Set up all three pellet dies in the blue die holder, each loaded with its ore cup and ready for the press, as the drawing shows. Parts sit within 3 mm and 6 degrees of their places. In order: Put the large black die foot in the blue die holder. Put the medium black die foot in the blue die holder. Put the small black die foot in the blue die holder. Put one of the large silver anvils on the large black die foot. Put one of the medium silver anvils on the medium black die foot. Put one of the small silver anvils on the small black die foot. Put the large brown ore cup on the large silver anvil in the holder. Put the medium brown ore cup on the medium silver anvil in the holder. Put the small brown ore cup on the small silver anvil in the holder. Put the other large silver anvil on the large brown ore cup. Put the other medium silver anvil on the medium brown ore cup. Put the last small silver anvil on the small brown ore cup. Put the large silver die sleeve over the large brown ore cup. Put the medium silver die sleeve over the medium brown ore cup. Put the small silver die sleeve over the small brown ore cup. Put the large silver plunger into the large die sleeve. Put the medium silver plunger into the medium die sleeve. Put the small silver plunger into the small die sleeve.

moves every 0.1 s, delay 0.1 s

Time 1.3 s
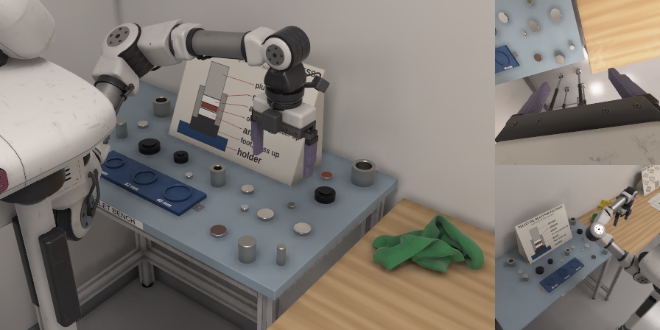C532 R515680532500600499575500434110e441642579

hold
B501502500
B504508501
B509515503
B514523504
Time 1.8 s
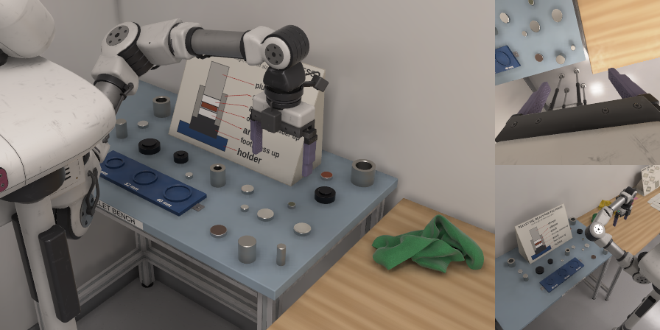C532 R514680536500600499575500434110e440642582

B517530505
B520535506
B522538506
B523540506
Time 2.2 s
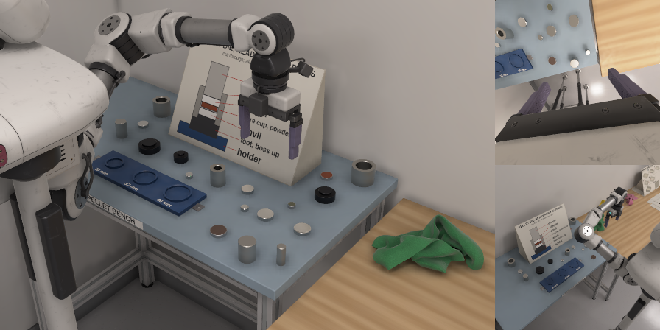C532 R506680556500600499577500436110e432642599

B523541507
B522539507
B521536506
B518531505
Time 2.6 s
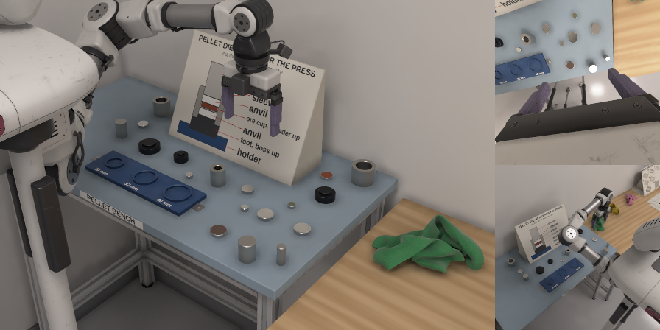C532 R498680576500600499578499437110e423642617

B515526504
B511519503
B507512502
hold
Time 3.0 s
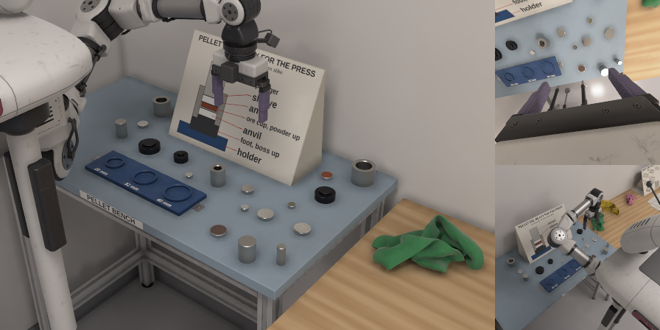C532 R495680585500600499578499438110e418642627

hold
hold
hold
hold
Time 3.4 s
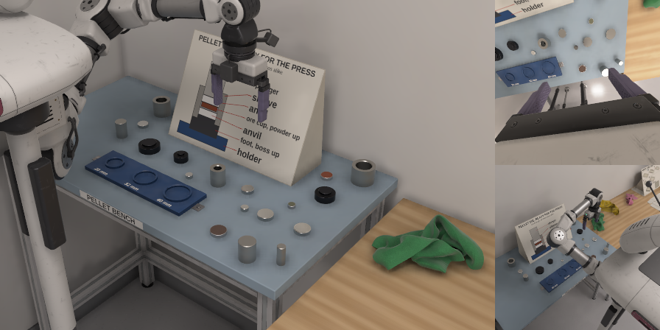C532 R495680585500600499578500438110e419642627

R492500509
R483500519500500500465
R473501532
R466502540
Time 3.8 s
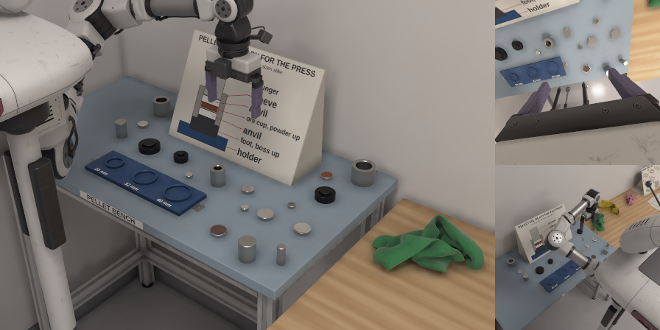C532 R487681594500600499578499438110e410645630

R463503544
R462504544
R462506544501500501500e454513503
R462508544e451501495
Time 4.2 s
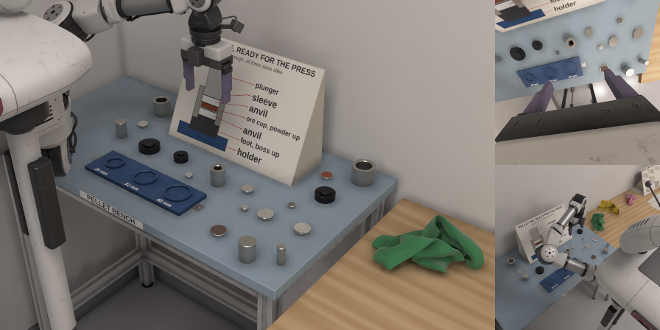C532 R473682610501600499578499438081e391652634

R463510543e453502493
R463512543e455501490
R464516543e458503489
R464518542e462508490
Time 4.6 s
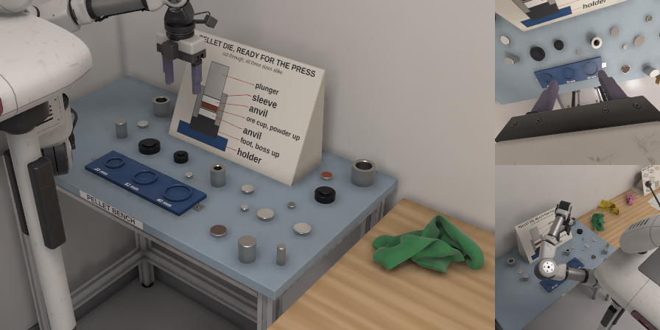C532 R456688631500600499578499438075e371652630

R465522540e467514492
R466527538e469506488
R469533536e473507489
R471537533
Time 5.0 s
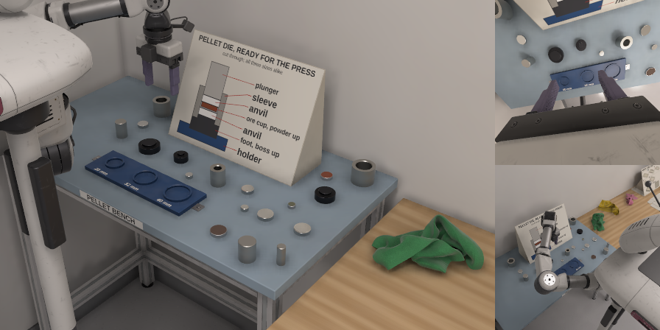C532 R444698645500600499578499438075e358657626

R475543528
R479548524
R485552518501500501500
R490552512
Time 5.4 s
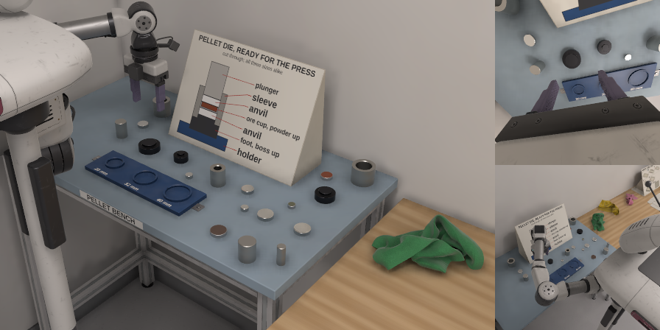C532 R435718655500600500578499438075e351668625

R494544506
R497533503
R499517501
R500506500
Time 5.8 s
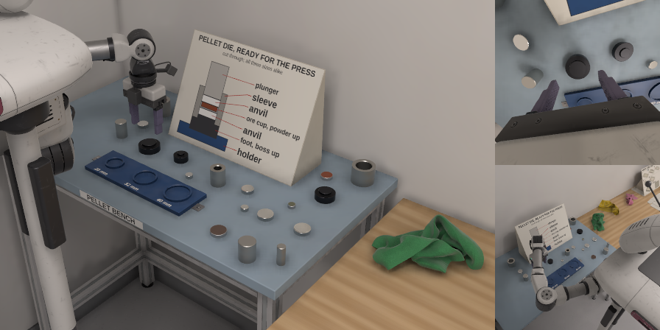C532 R434732657500600500578500438075e350675625

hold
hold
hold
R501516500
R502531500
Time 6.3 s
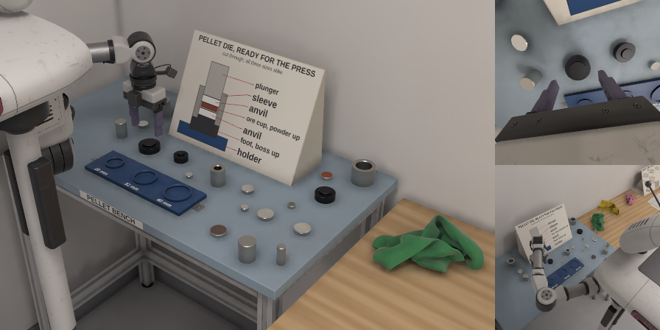C532 R434735657500600500578500438075e350676625

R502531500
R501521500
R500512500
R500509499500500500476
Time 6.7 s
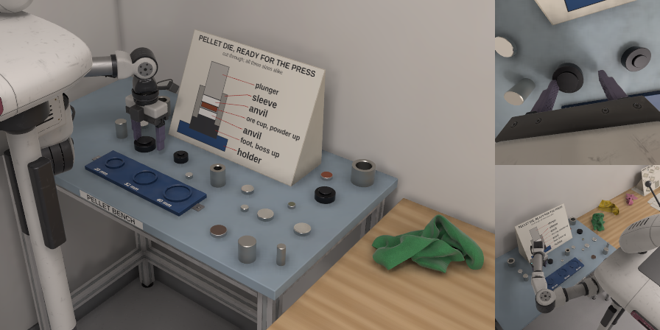C532 R434743657500600501578501438075e350680626

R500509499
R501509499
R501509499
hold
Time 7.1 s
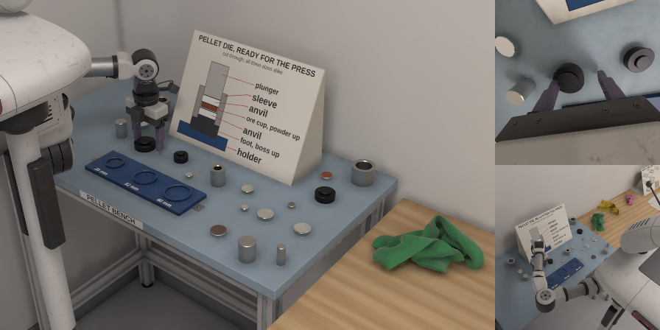C532 R433744658498600503579503438053e351679626

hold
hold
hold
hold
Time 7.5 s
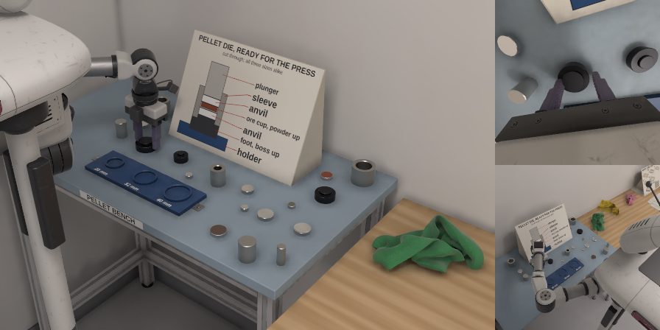C532 R434744658498600503579503438053e351679626

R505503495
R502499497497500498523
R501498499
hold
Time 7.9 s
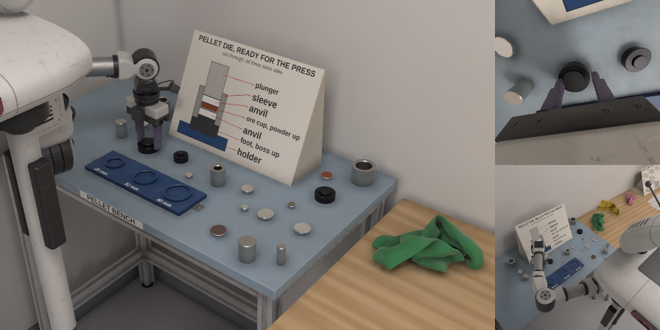C532 R435743657499600500578501438054e351680626

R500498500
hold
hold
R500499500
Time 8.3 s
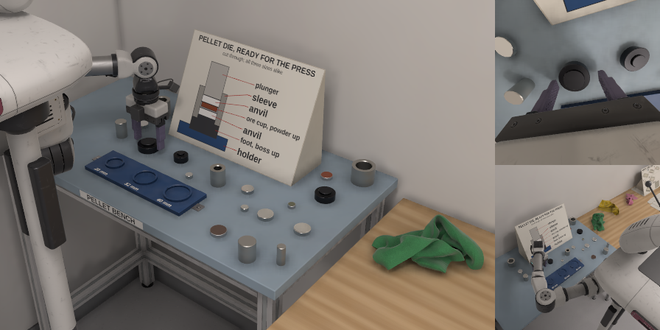C532 R435743657500600500578500438075e351680626

R500495500
R500489500
R500482500
R499478501
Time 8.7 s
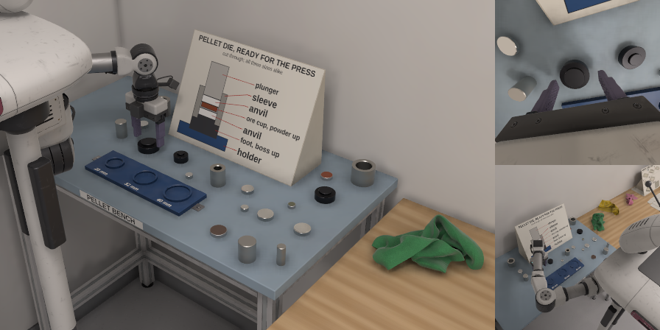C532 R435737657500600500578500438075e351677626

R495480505
R492485508
R494492506
hold
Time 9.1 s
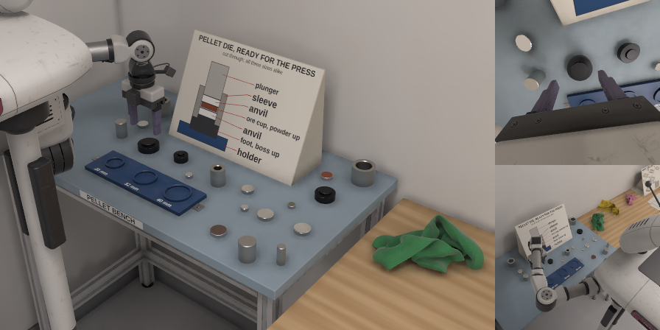C532 R432732659500600500578500438075e349674625

hold
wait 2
R503517497
R506532495
R505533496
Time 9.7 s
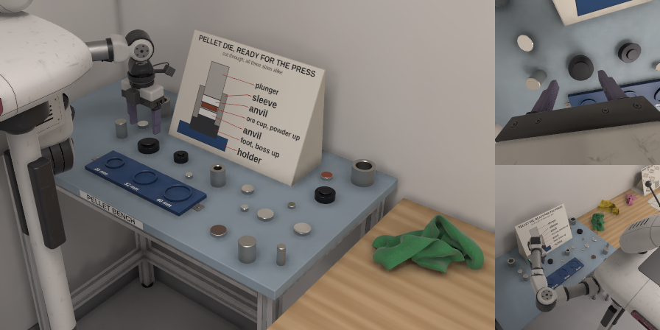C532 R433736658500600500578500438075e350677626

R502522498
R500512499
R500507500500500500477
R500505500
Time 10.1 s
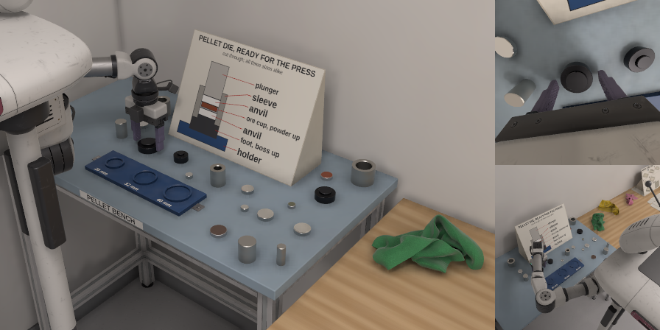C532 R434745658500600500578500438075e351680626

R500503500
hold
hold
hold
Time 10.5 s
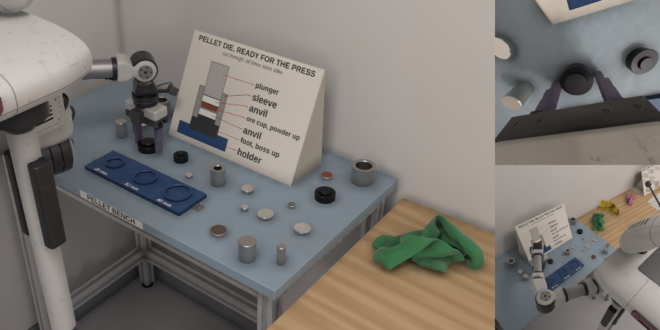C532 R434746658500600500578500438058e351681626

hold
R500501500500500500492
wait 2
R500489499500500500490
R502478495
R509470481
R515469464
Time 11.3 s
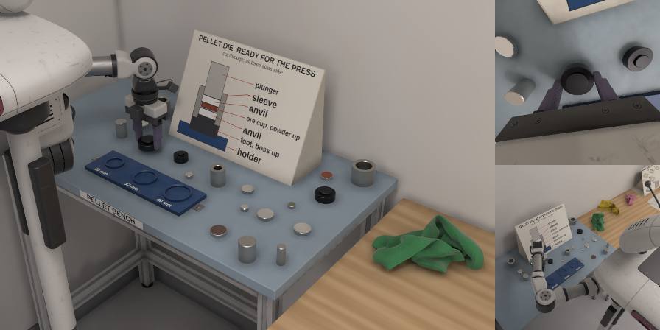C532 R435739654500600500578500438058e350677626

R520476454e503490502
R521486450500500499500
R522494447
R523497446
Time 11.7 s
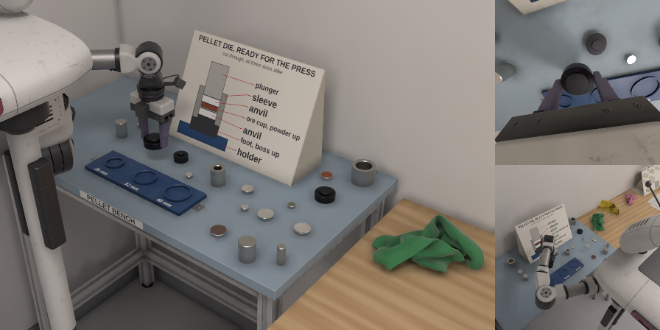C532 R442733637500600500578500438058e354674627

R523499446
R523501446
R523504447
R521508450
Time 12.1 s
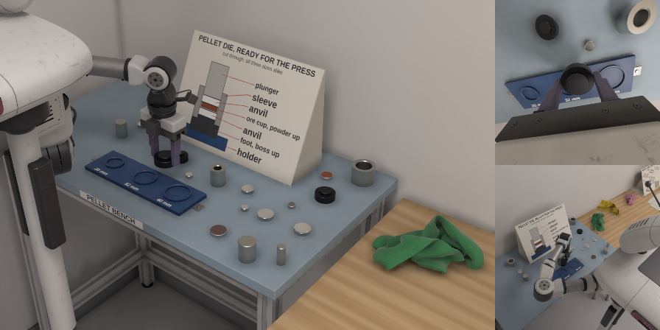C532 R453733611500600500578500438058e365672633

R516512462500500499500
R510514476
R505509489
R501503496
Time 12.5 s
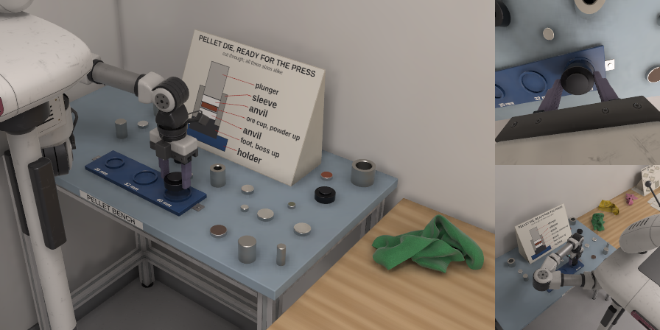C532 R457739600500600500578500438058e375674636

hold
hold
hold
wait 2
R500501502
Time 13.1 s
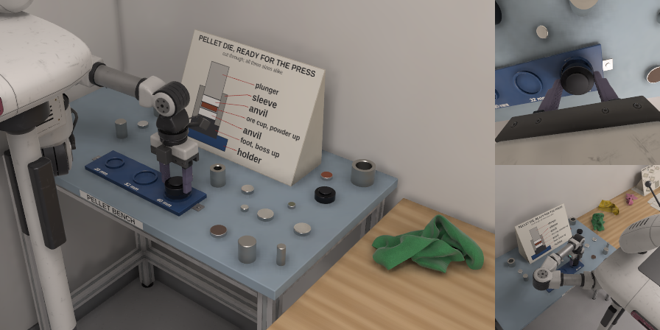C532 R457739600500600500578500438058e375674636

R500504503
R500505502
R500505500
R501504500
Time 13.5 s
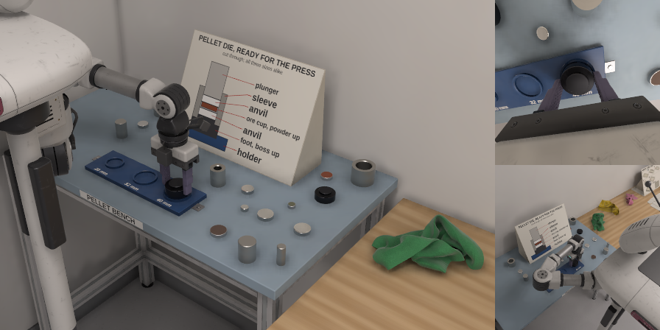C532 R457741600500600500578500438058e375675636

R500504500
R500504500
R500505500500500500515
R500503500
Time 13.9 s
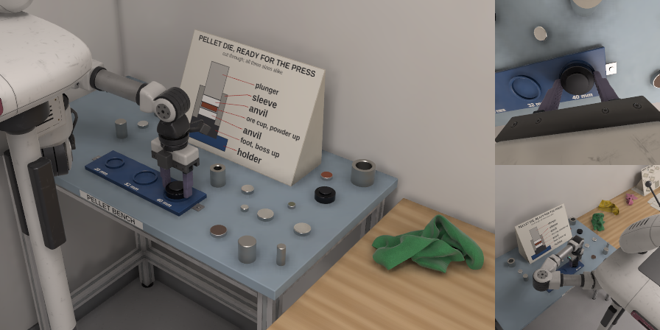C532 R457743600500600500578500438058e375676636

hold
hold
hold
hold
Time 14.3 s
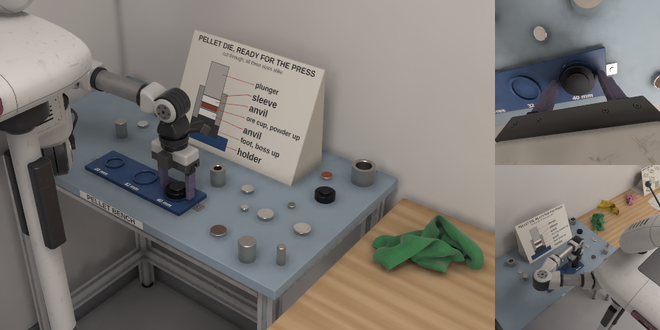C532 R457743600500600500578499438073e375676636

hold
hold
R503489500
R509479500500500500493
R525475500
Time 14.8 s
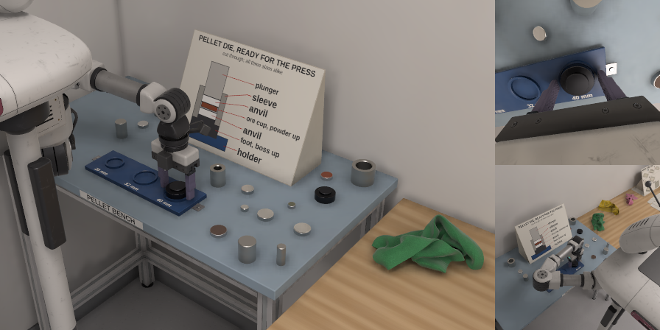C532 R458741600501600500578500438073e376674636

R542478500500499500500
R552485500500498500500
R556492500500498500500
R556497500500498500500
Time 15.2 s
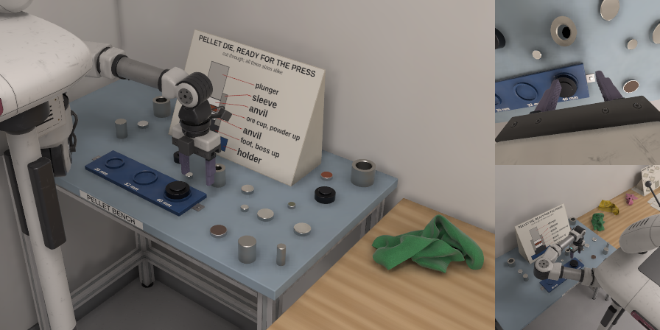C532 R475733600500600500580500439066e397670639

R557499500500498500500
R557500501501498499500
R556500501501498499500
R556500501501498499500
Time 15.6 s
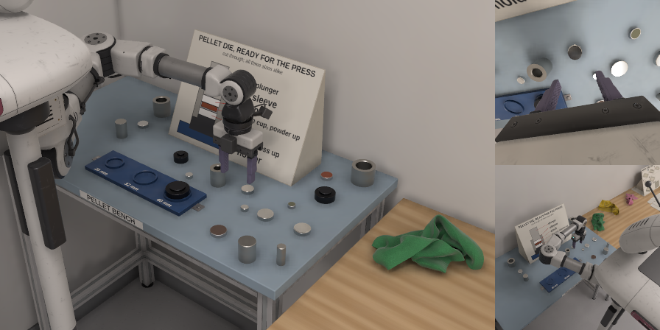C532 R499732600500600500581500442066e420670636

R556501501500498499500
R556501501500497499500
R556501501
R557500501501498499500
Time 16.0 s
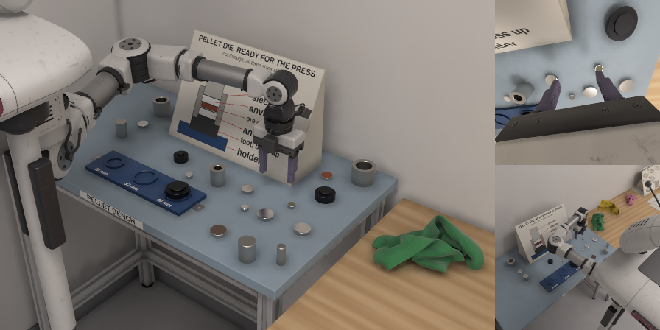C532 R523732600500600499583500445066e440672628

R554500501501498499500
R544501501
R531501501501499500500
R516501502
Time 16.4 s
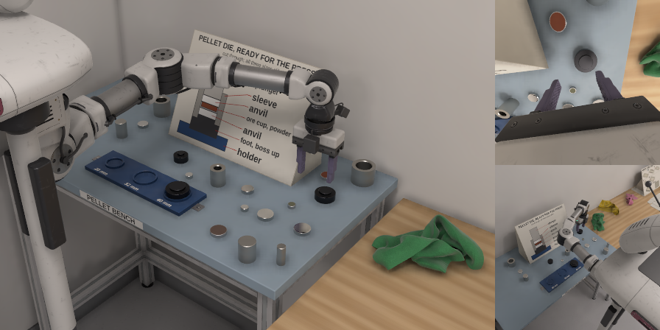C532 R545732600499600500585500447066e457673617

R506500501
R501500501500500499500
hold
hold
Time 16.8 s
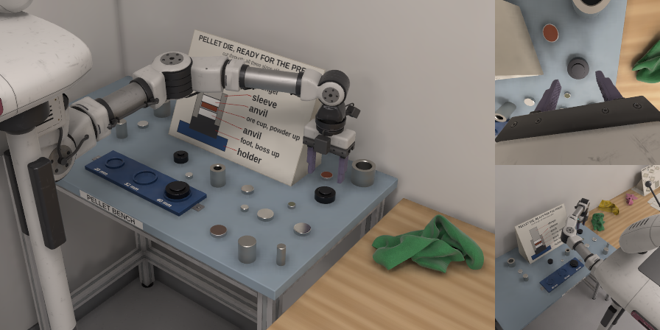C532 R546732601500600500585500447066e458673617

hold
R501517500
R502532499
R502532499
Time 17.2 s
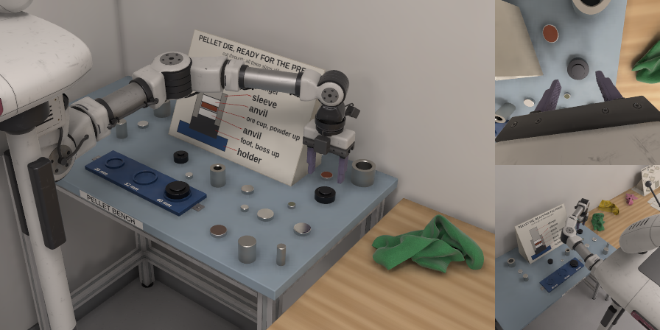C532 R546736601500600500585500447066e458677616

R501521500
R500512500
R499508500500500500477
R500505500
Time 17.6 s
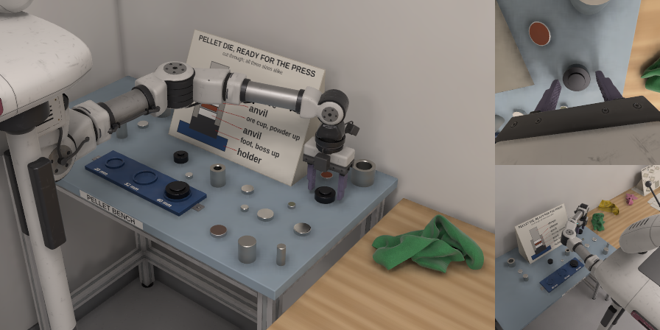C532 R547745600500600500585500447066e459680616

R500503500
R500501500
hold
hold
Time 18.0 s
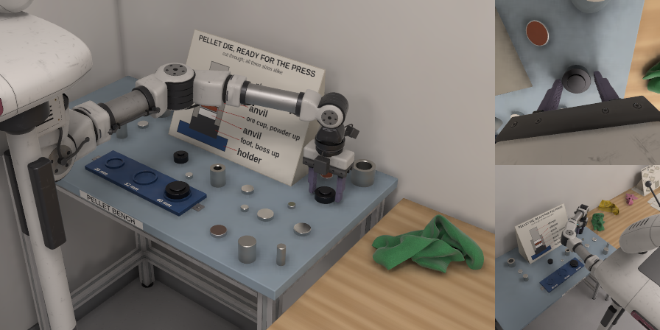C532 R547746600500600500585500447049e459680616

hold
hold
R500500500500500500493
R500500500500500500504
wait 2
R499489500500500500490
R496478500
R485467502
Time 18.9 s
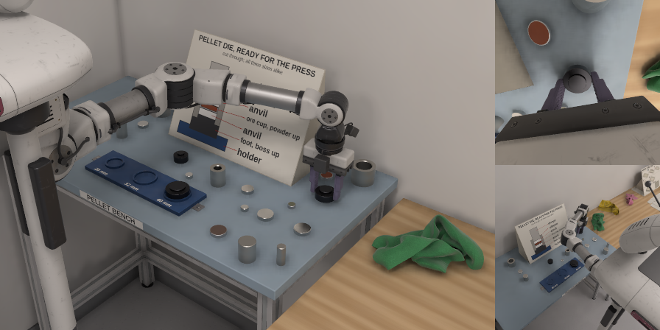C532 R546742600500600500585500447049e458678617

R471464504
R458471507500501500500
R451482508
R447491508499502500500e453495526
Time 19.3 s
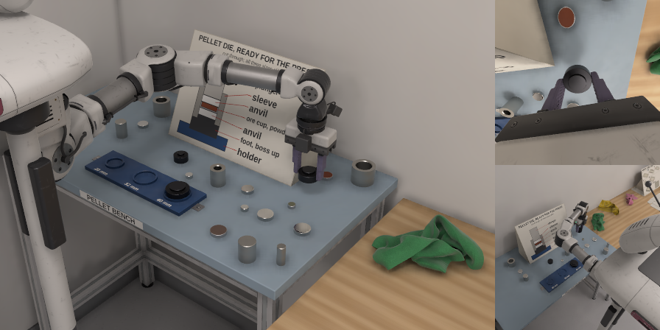C532 R530731603500600500584500446049e444671626

R446496508e450499524
R445498508e451500520
R446499507500501501500
R446499507500502501500
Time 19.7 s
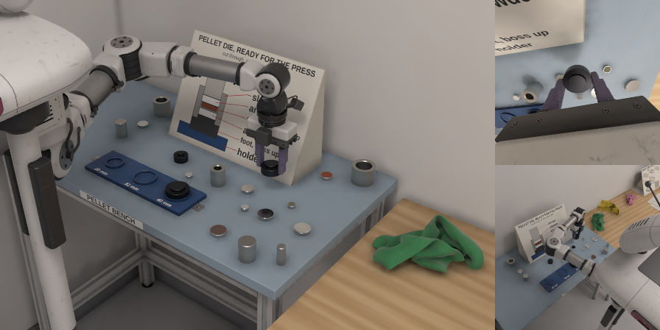C532 R505730606501600500583500444049e423671635

R446499508
R445499508499502500500
R445499508
R445499508500502501500
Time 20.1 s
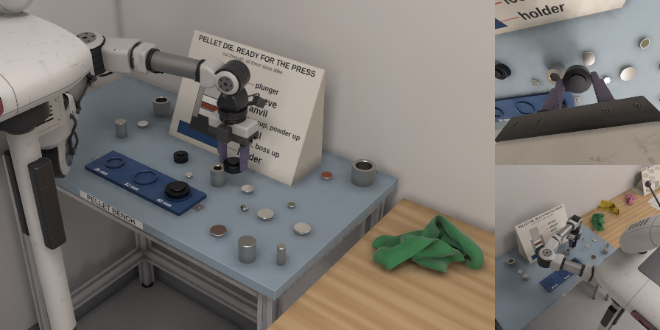C532 R485730609501600500582499442049e400670639

R445499508
R445499508500501501500
R445500508499501500500
R445501508499502500500
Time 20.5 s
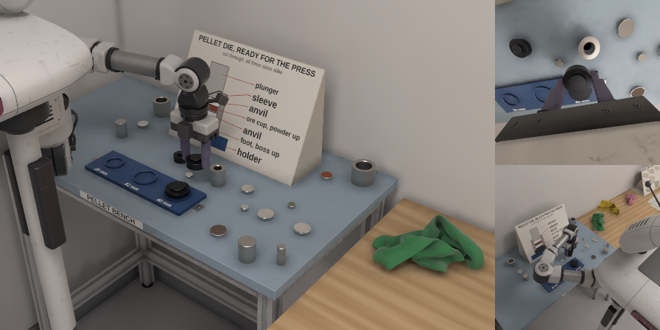C532 R463730613500600500581500441049e375670636

R446503508
R447508507500502501500
R451514507
R464518505
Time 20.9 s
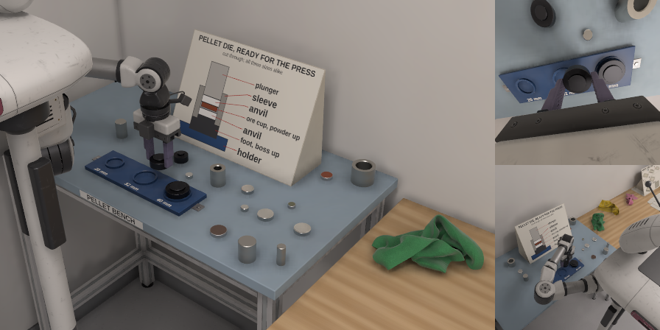C532 R439735616500600500579500439049e351673626

R480519503
R492512501
hold
hold
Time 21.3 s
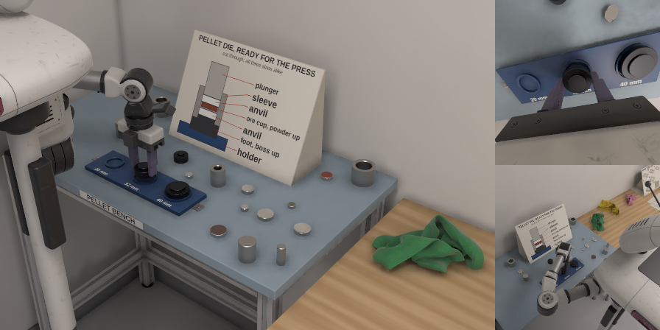C532 R436739617500600500579500439049e346676623

hold
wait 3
R501502500
R502504500
R501505500
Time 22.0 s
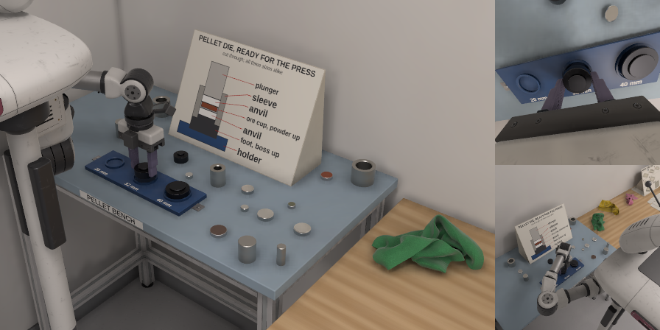C532 R436740617500600500579500439049e346677623

R500505500
R500505500
R500504500
R500503500
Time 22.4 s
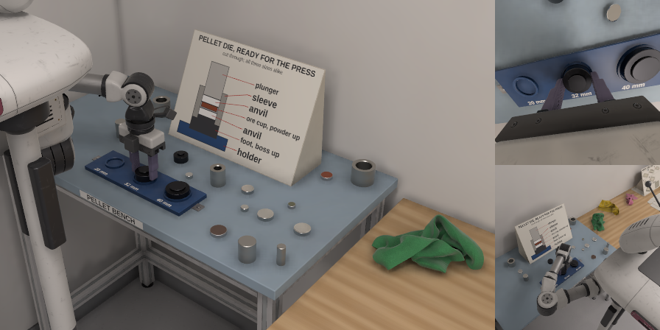C532 R436742617500600500579500439049e346678623

R500505500500500500515
hold
R500502500
hold
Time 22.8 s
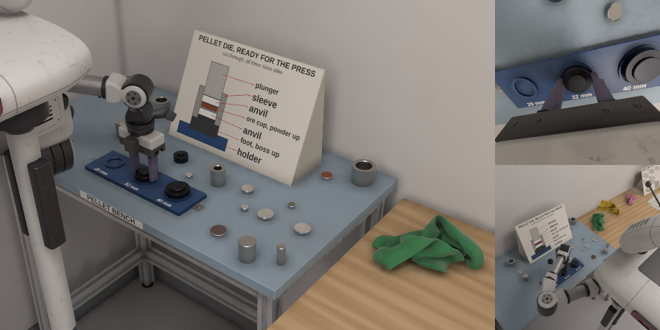C532 R436743617500600500579500439052e346678623

hold
hold
hold
hold
R501491501e500498500
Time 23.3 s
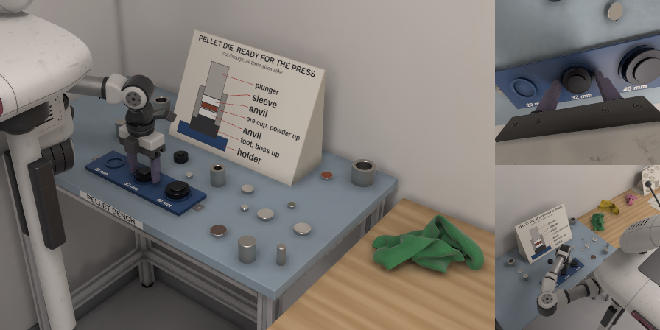C532 R436743617500600500579500439064e346678623

R503482503e501494501
R511475513e509489506
R520474524500501500490e520489512
R527482533
